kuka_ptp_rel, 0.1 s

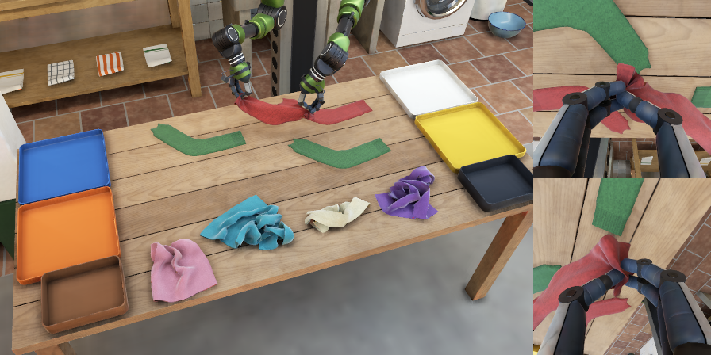R joints 55 -2 110 39 -96 112, 357 -491 175, 0 -1 -100, -93 -38 0, 0, tips 0 -5 141, 12 7 143, -12 7 143. L joints -43 49 33 37 -64 111, 538 -285 175, 0 0 -100, -19 -98 0, 0, tips 0 1 140, 12 -4 144, -12 -2 143. Torso joints 757. Base. Camera 1790 -1028 1393, -61 27 -74, 41 91 0

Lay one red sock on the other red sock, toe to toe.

SET_base({forward -3.6, left 10.6, turn_left 0.00})
